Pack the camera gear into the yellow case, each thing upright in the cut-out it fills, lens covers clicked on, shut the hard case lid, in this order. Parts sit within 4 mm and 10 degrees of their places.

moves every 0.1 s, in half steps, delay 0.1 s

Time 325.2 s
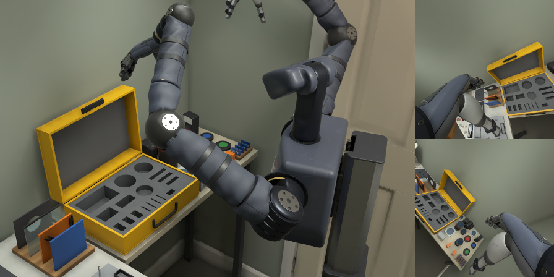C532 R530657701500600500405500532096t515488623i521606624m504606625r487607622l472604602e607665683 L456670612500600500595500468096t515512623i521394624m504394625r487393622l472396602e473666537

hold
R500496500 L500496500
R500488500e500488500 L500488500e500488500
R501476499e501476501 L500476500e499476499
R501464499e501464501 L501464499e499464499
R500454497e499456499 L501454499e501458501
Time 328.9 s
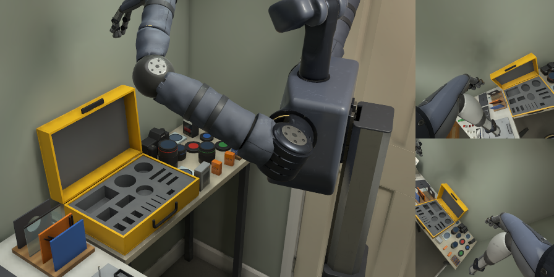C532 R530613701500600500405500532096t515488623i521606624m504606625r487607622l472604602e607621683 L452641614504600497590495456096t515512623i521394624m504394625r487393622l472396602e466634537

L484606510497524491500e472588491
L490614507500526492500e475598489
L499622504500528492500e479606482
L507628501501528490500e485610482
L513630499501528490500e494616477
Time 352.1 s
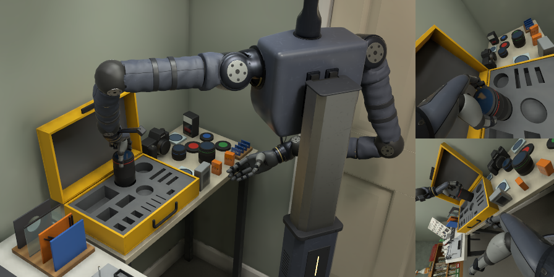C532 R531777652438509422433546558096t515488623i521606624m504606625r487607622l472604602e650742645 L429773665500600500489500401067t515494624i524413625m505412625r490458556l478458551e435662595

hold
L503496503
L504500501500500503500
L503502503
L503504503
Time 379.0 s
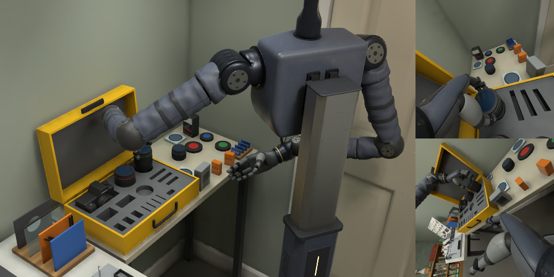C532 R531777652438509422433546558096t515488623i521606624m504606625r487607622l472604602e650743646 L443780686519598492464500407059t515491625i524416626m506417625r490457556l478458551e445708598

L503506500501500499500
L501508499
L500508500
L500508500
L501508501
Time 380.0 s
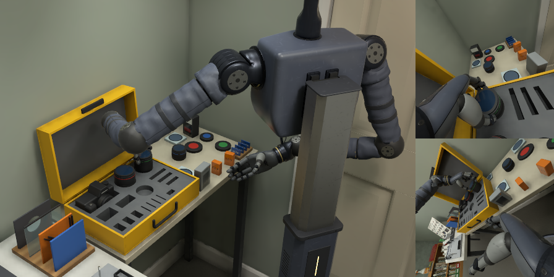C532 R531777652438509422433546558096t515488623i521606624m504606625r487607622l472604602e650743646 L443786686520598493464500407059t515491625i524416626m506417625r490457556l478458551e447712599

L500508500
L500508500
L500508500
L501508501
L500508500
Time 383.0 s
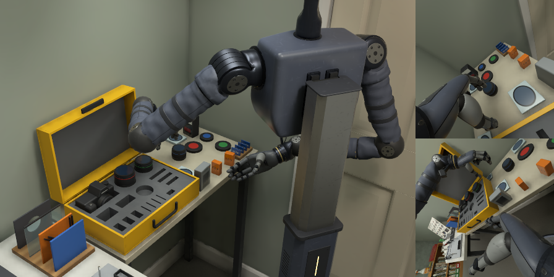C532 R531777652438509422433546558096t515488623i521606624m504606625r487607622l472604602e650743646 L466786716497600506434502425078t515500625i523407626m506407625r490459566l478461560e455724622

L542538574513522516500
L534544557510518513500
L522544537508514509500
L513534518
L506526506501502501500
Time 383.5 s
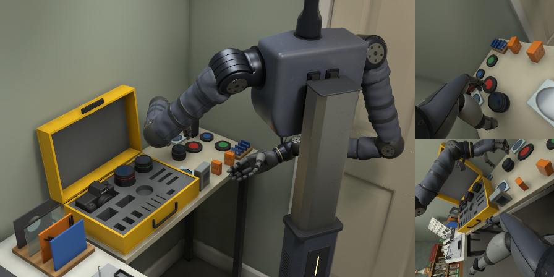C532 R531777652438509422433546558096t515488623i521606624m504606625r487607622l472604602e650743646 L474796731488598516422500437077t515499625i523407626m506407625r490459566l478461560e463729635

L501514501
hold
hold
hold
L500506500t500499500i500499500m500501500
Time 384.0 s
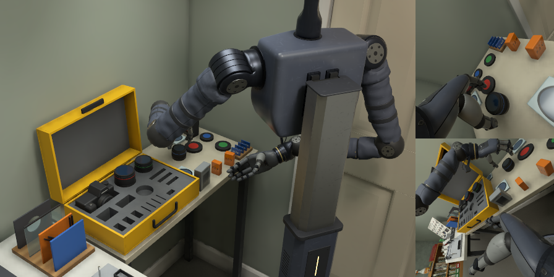C532 R531777652438509422433546558096t515488623i521606624m504606625r487607622l472604602e650743646 L475799732487598516422500437077t515499625i523407626m506407625r490459566l478461560e464730636

L501516501t500492500i500503500m500505499r500500499l501500499
L501530501t500499500i500499500m500501500r500501500l501500500
L501538501t500491500i500505500m500505500r500500499l501500499
L500530500t500503500i500501500m500499501r500500501l500500501
L500516500m500499500
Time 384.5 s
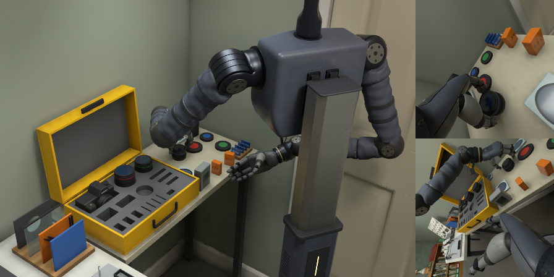C532 R531777652438509422433546558096t515488623i521606624m504606625r487607622l472604602e650743646 L475806732487598516422500437067t515493625i523410626m506411625r490460565l479461559e467731638

hold
hold
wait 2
Lt500493500i500506500m500508500
Lt500490500i500510500m500512500
Lt500490500i500510500m500512500
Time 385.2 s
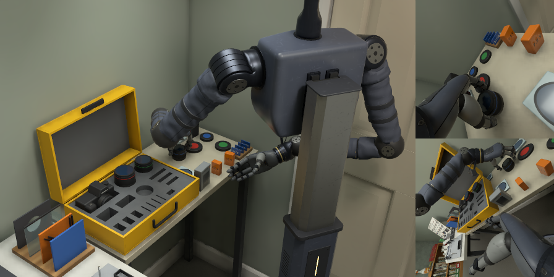C532 R531777652438509422433546558096t515488623i521606624m504606625r487607622l472604602e650743646 L475807732487598516422500437061t515492625i523415626m506416625r490460566l479461560e467732639

Lt500491500i500510500m500512500
Lt500502500i500507500m500501500
Lt500490499i500504499m500504498r500500499l500500499
Lt501476496i499507498m500509497r500500497l500500497
Lt502466493i499511498m500514496l501500497
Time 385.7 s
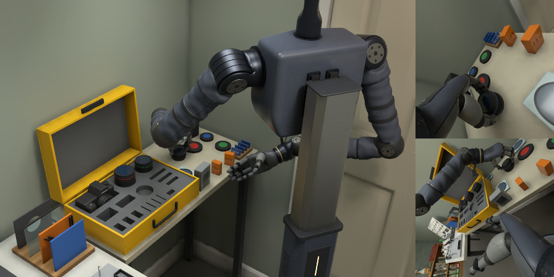C532 R531777652438509422433546558096t515488623i521606624m504606625r487607622l472604602e650743646 L475807732487598516422500437053t515490625i524422626m506421625r490460566l478461559e467732639

Li499513498r500500497
L500498500t502467492i499517497m500518495r500500497l501499498
Ll501500498
Lr500500497l500500498
L500488500l500500498
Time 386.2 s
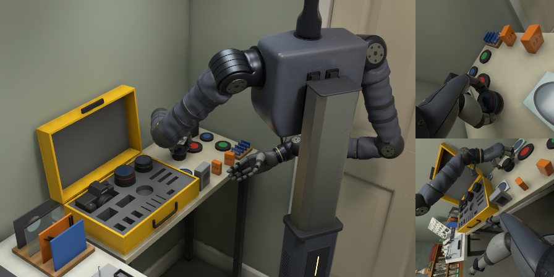C532 R531777652438509422433546558096t515488623i521606624m504606625r487607622l472604602e650743646 L475807732487598516422500437051t515487624i525421625m506421625r490460561l479460555e467732638

L499468499r500499497l500500498
L496444487
L493422470r500499498l500499498
L488418450
L483428429
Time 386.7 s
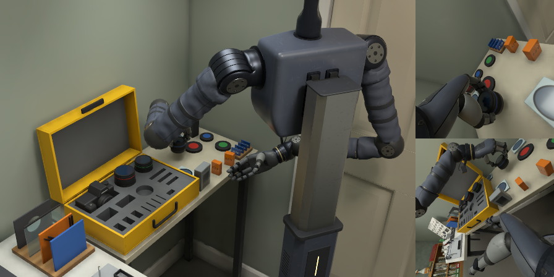C532 R531777652438509422433546558096t515488623i521606624m504606625r487607622l472604602e650743646 L473794728487598516422500437051t515487624i525421625m506421625r490459558l479460552e462729632

L482444414r500499499l500499499
L481456407
L481466404
L481474401500500500500t503468492i497517497r499499499
L482480399e465426414
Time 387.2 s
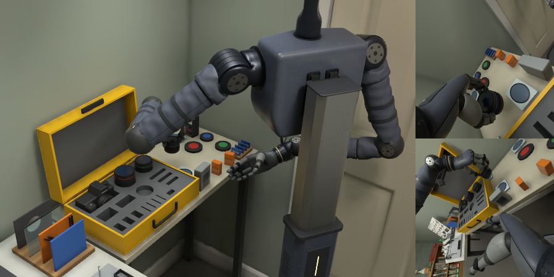C532 R531777652438509422433546558096t515488623i521606624m504606625r487607622l472604602e650743646 L468780701487598516422500437051t515487624i524421625m506421625r490458556l478458551e449715604

L481484398
L479488397
L477490397
L479494411
L483498435500502500500
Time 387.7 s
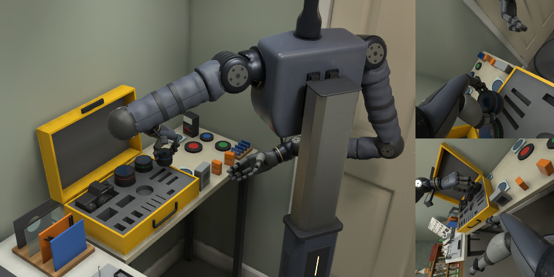C532 R531777652438509422433546558096t515488623i521606624m504606625r487607622l472604602e650743646 L462777675487598517422500437051t516487624i524421625m506421625r490457556l478458551e440688587

L485500450e482426507
L483500455e479422521
L483500457
L483504463
L480506469
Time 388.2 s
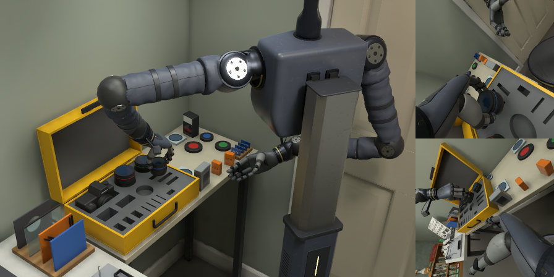C532 R531777652438509422433546558096t515488623i521606624m504606625r487607622l472604602e650743646 L458777664487598517422500438051t516487624i523421625m506421625r490457556l478458551e436672591

L479504473
L479504473
L480504472
L480506474
L482508482
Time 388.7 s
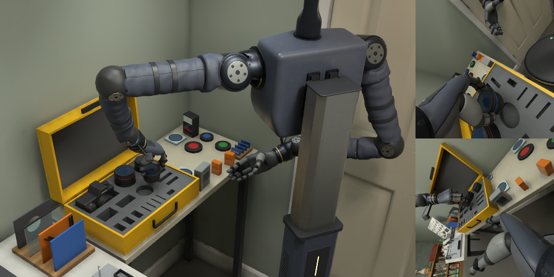C532 R531777652438509422433546558096t515488623i521606624m504606625r487607622l472604602e650743646 L452779656487598517422500438051t516487624i523421625m506421625r490457556l478458551e436665593

L486512486
L485514487t501467493
L485514487
L486514489
L492512491
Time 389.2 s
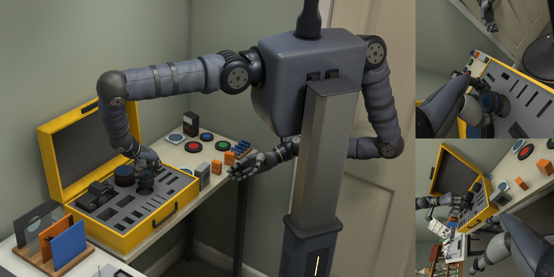C532 R531777652438509422433546558096t515488623i521606624m504606625r487607622l472604602e650743646 L448783652487598516422500438051t516488624i523421625m506422625r490457556l478458551e436668591

L497512494
L500510497
L500506497
L499502499
L500502500
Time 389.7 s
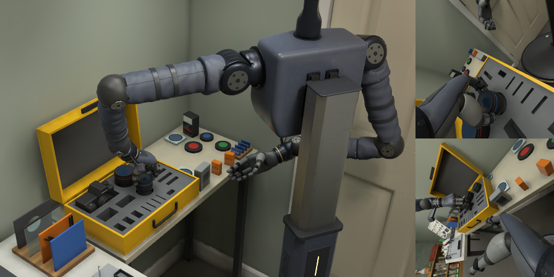C532 R531777652438509422433546558096t515488623i521606624m504606625r487607622l472604602e650743646 L447786651487598516422500438051t515488624i523422625m506422625r490457556l478458551e436670591

hold
hold
L500498500499500501500
L501498501
L504502501499500499500
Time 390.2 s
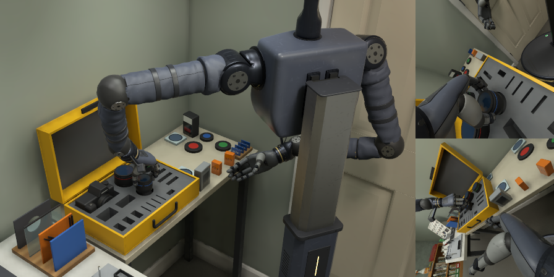C532 R531777652438509422433546558096t515488623i521606624m504606625r487607622l472604602e650743646 L447786651486598516422499438051t515488624i523422625m506422625r490457556l478458551e436671591

L504506501
L501510501499500499500
L500510500
L500510500
L501510499
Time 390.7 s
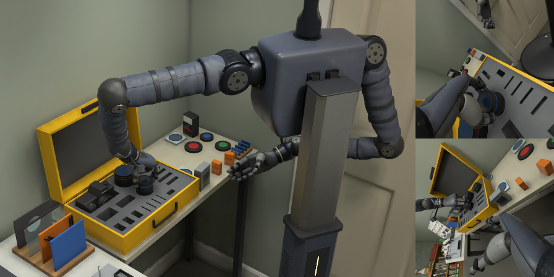C532 R531777652438509422433546558096t515488623i521606624m504606625r487607622l472604602e650743646 L447788652488598515422499438051t515488624i523422625m506422625r490457556l478458551e436673591

L501510499
L501510499
L500510500
L500510500
L500510500
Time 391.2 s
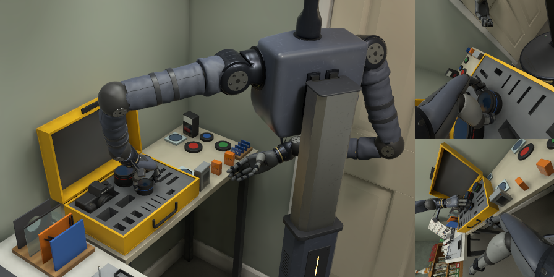C532 R531777652438509422433546558096t515488623i521606624m504606625r487607622l472604602e650743646 L448792652488598515422500438051t515488624i523422625m506422625r490457556l478458551e437677591

L500508500
L500506500
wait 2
Lt501481497i499509499m500510498
Lt500498500i500501500m500501500
Lt500501500i500499500m500499500
L500498500t500502500i500497500m500497500
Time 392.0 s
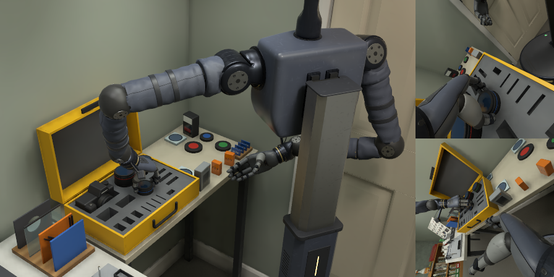C532 R531777652438509422433546558096t515488623i521606624m504606625r487607622l472604602e650743646 L448793652488598515422500438055t515490624i524420625m506420625r490457556l478458551e437678591

Lt500503500i500496500m500496500
L500496500t500506500i500493500m500493500r500501502l500501501
L501486501t500507500i500493500m500493500r500500504l501502503
L501476501t500504500r500501504l501503504
L500470500t500501500r500502507l501501505
L501468499t500499500
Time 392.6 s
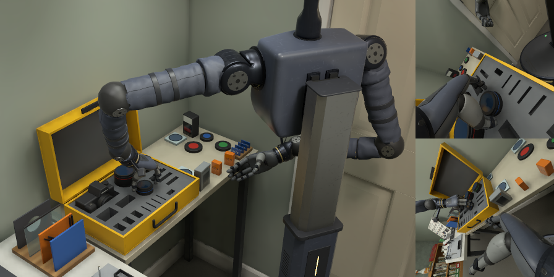C532 R531777652438509422433546558096t515488623i521606624m504606625r487607622l472604602e650743646 L448789652488598515422499438070t515497624i524412625m506412625r490458560l479461555e436674591

L500480500r500501504l500500503
L500492500t500499500r500500502
Lt500499500l500500502
hold
L500500503t500496500i500504500m500504500
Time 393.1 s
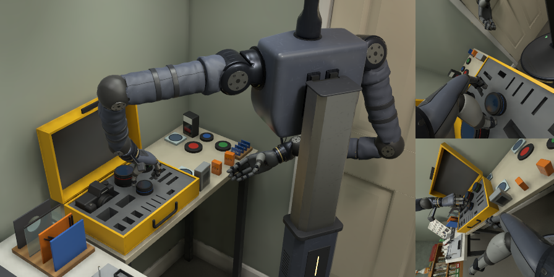C532 R531777652438509422433546558096t515488623i521606624m504606625r487607622l472604602e650743646 L448786651488598515422499438069t515496624i524412625m506412625r490460566l478461559e436671591

L501490516t500488500i500512500m500512500
L508478531t500488500i500512500m500512500
L529472552500498500500t500489500i500512500m500512500
L552472564499498499500t500492500i500505500m500505500
L566478561497496500500t500498500i500504500m500504500
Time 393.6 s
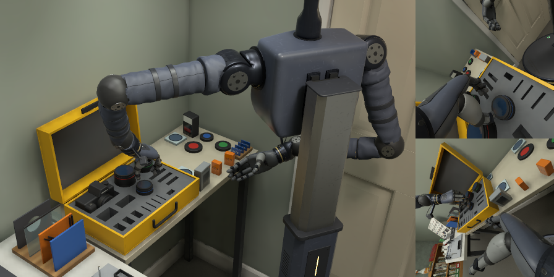C532 R531777652438509422433546558096t515488623i521606624m504606625r487607622l472604602e650743646 L452782660488598515422500437041t515482624i524426625m506426625r490460566l478461559e436673591

L572484550496494499500t500497500
L576490546496494499500i500502500m500502500
L573494546496494499500t500492498i500504499m500504499r500500498l501500498e498540524
L573498548496492499500t500499500i500499500m501500500r501500500l501500500
L575502556493490499500m500499500r500500501
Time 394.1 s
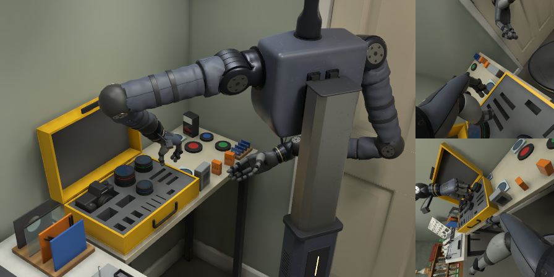C532 R531777652438509422433546558096t515488623i521606624m504606625r487607622l472604602e650743646 L469779672488599511424498434033t515477624i524430625m506429625r490460565l478461559e436680595

L580506561490488499500l500500501
L580508567492488500500
L580512567490486499500
L579518565490486499500
L579524565490486499500
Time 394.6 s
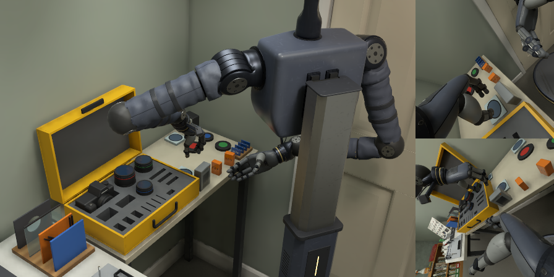C532 R531777652438509422433546558096t515488623i521606624m504606625r487607622l472604602e650743646 L493781690489599500433493426035t515478624i524428625m506429625r490460566l479461559e442707611

L577534564490484499500
L570542560489486497500
L553544546492490497500
L535542530496492499500
L520536514
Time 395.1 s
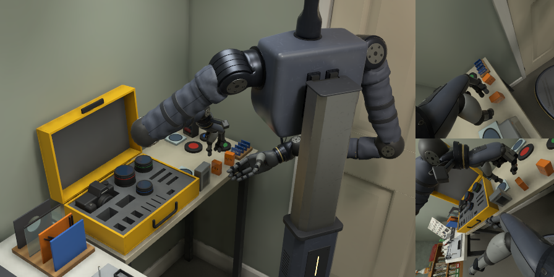C532 R532777652438509422433546558096t515488623i521606624m504606625r487607622l472604602e650743646 L510791704491599490442487420035t515478624i524428625m506429625r490460566l479461559e456725627

L508528503500498500500
L500514500
L500504500
hold
hold
L501506501500498500500
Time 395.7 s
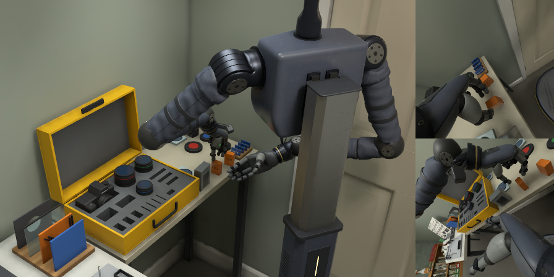C532 R531777652438509422433546558096t515488623i521606624m504606625r487607622l472604602e650743646 L512796705492599489443486419035t515478624i524428625m506429625r490460566l479461559e458726628

L501516501499494499500
L501532501
L500542500
L500532500
L500514500
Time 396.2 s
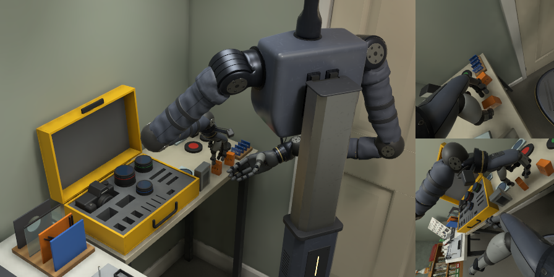C532 R531777652438509422433546558096t515488623i521606624m504606625r487607622l472604602e650743646 L512803706493599488445486418035t515478624i524428625m506429625r490460566l479461559e461729628

L499504501
hold
L500500500
hold
Lt500495500i500504500m500504500
Lt500494500i500505500
L499498499i500505500m500504500
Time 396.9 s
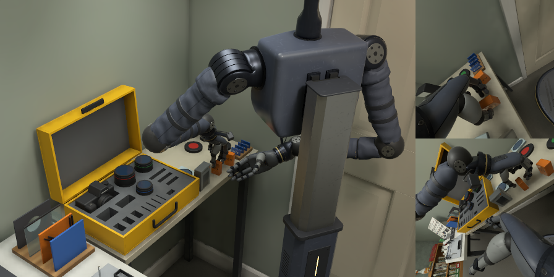C532 R531777652438509422433546558096t515488623i521606624m504606625r487607622l472604602e650743646 L512804706493599489445486418031t515476625i524430625m506431625r490460566l479461559e461729628

Lt500495500i500505500m500504500
Lt500496500i500505500m500504500
Lt500496500i500505500m500504500
Lt500498500i500505500m500504500
Lt499500500i500500499m500505500
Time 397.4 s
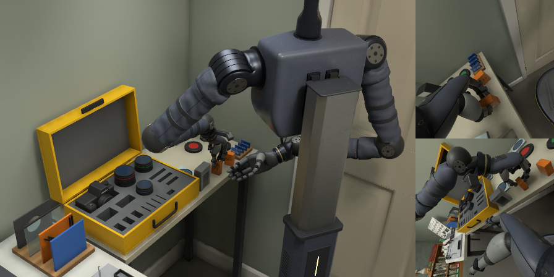C532 R531777652438509422433546558096t515488623i521606624m504606625r487607622l472604602e650743646 L512804706493599489445486418019t515471625i524437626m506436625r490460566l479461559e461729628

Lt500492498i499503499m500502499r500500499
Lt502479493i499508497m500506497r500500497l500500498
Lt503469487i498514495m500511494l501500497
Lt503469487i498516494m499514493r500500497
Lr500500497l501499497
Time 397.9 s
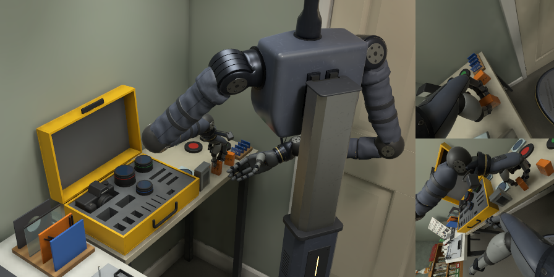C532 R531777652438509422433546558096t515488623i521606624m504606625r487607622l472604602e650743646 L512804706493599489445486418015t515468624i524437625m506437625r490460564l479461557e461729628

Lt503471488r500500497
Lr500500497l500500498
Lt504471488r500499497l500500498
L500498500
L500482500i497516494r500499497l500499498
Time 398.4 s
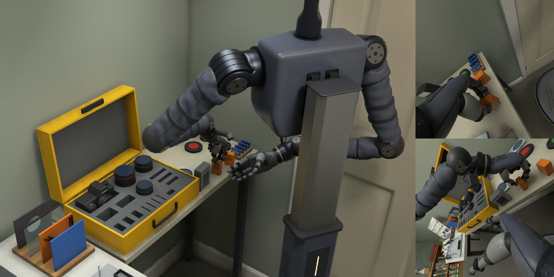C532 R531777652438509422433546558096t515488623i521606624m504606625r487607622l472604602e650743646 L512804706493599489445486418015t515468624i524438625m505437625r490460559l479460554e461729628

L500468500
L500474500
Lr500499499l500499499
hold
hold
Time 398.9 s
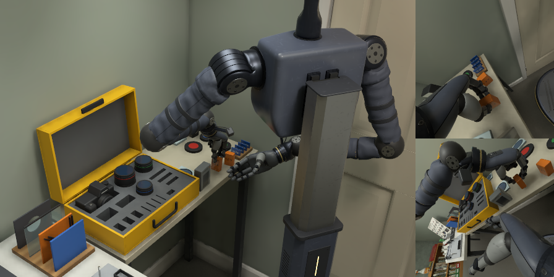C532 R531777652438509422433546558096t515488623i521606624m504606625r487607622l472604602e650743646 L512799705492599489445486418015t515468624i524438625m505437625r490458557l478458551e459728627

Lr500499499
Le518518487
Le534532475
L501500499e541536473
Le543534475
Le548534475
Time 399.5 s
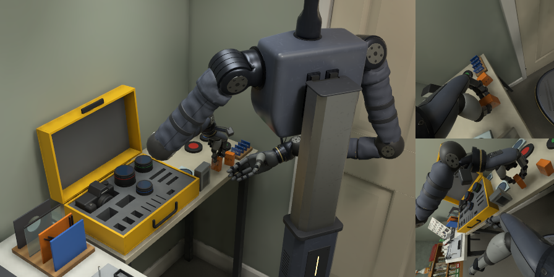C532 R531777652438509422433546558096t515488623i521606624m504606625r487607622l472604602e650743646 L512799706493599488445486418015t515468624i524438625m505437625r490458556l478458551e465733623

Le551532478
hold
Le516510496
hold
L500500500
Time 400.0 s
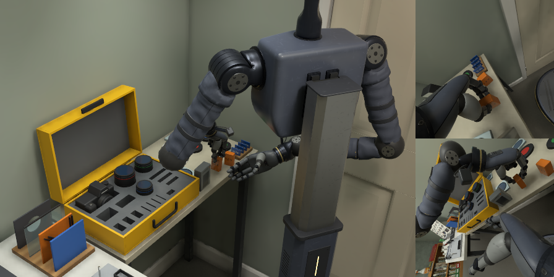C532 R531777652438509422433546558096t515488623i521606624m504606625r487607622l472604602e650743646 L512799705493599488445486418015t515468624i524438625m505437625r490458556l478458551e474739618

hold
L500498500
L499484499
L497464497
L490438490
L482418479
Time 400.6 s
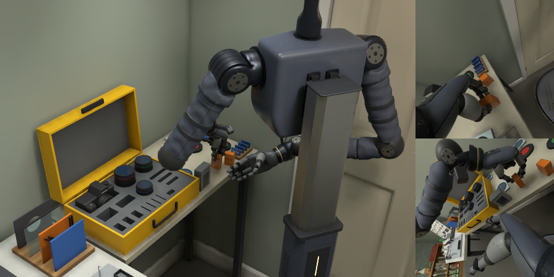C532 R531777652438509422433546558096t515488623i521606624m504606625r487607622l472604602e650743646 L511794705492599489445486418015t515468624i524438625m505437625r490458556l478458551e472738617

L466420460
L451436445
L441456432
L435472426
L435482423499502501500
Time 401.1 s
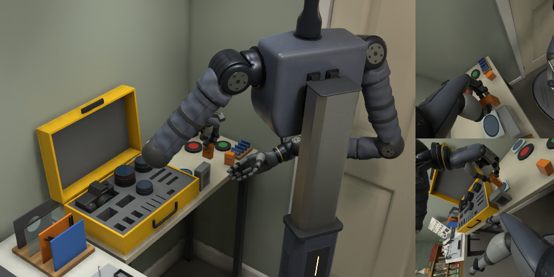C532 R531777652438509422433546558096t515488623i521606624m504606625r487607622l472604602e650743646 L500777692492599489445487418015t515468624i524438625m505437625r490458556l478458551e458725603

L434488422
L435492420
L437494419i497517494r499499500e455388435
L440494422e458376452
L442496425
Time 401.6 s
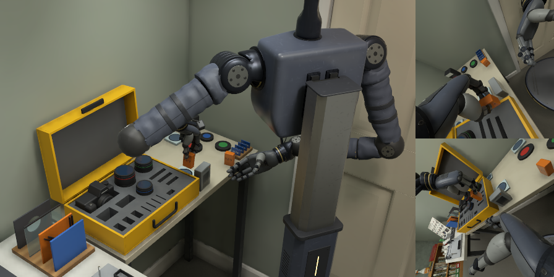C532 R531777652438509422433546558096t515488623i521606624m504606625r487607622l472604602e650743646 L482774670492599489444486418015t515468624i523438625m505438625r490457556l478458551e445697585

L448498433e446338525
L458500443e446330582
L463500452500502500500e463352596
L458498446
L449498432499502499500
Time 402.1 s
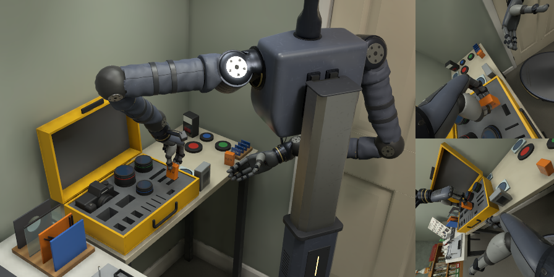C532 R531777652438509422433546558096t515488623i521606624m504606625r487607622l472604602e650743646 L470774654492599489444486419015t515468624i523438625m505438625r490457556l478458551e434658600

L442496416
L438498412
L438500418
L440504419499502501500
L440504419
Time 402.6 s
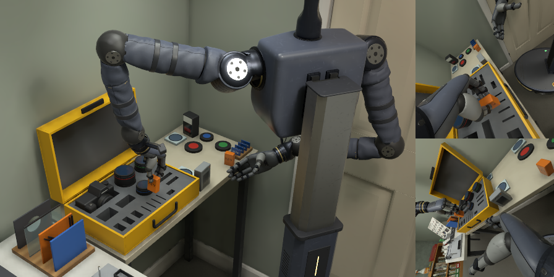C532 R531777652438509422433546558096t515488623i521606624m504606625r487607622l472604602e650743646 L455774635492599489443486419015t515468624i523438625m505438625r490457556l478458551e435646608

L440504416
L440508416
L440512416
L445518425499502501500
L456524442
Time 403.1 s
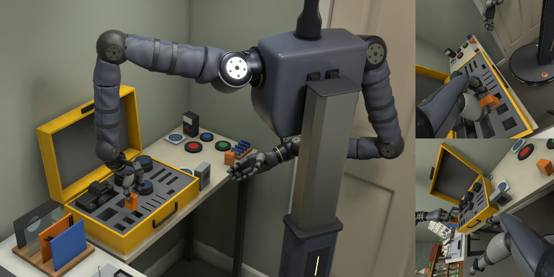C532 R531777652438509422433546558096t515488623i521606624m504606625r487607622l472604602e650743646 L437776610492599489442486420015t515468624i523438625m505438625r490457556l478458551e435649607

L469528460
L485526479
L494520491
L499510499t503471488i498518493m501513494
L500504503500500500500
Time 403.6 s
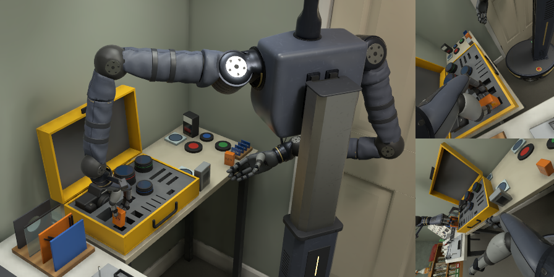C532 R531777652438509422433546558096t515488623i521606624m504606625r487607622l472604602e650743646 L432782603491599488442485420015t515468624i523438625m505438625r490457556l478458551e434655603

hold
L500500500
hold
hold
hold
hold
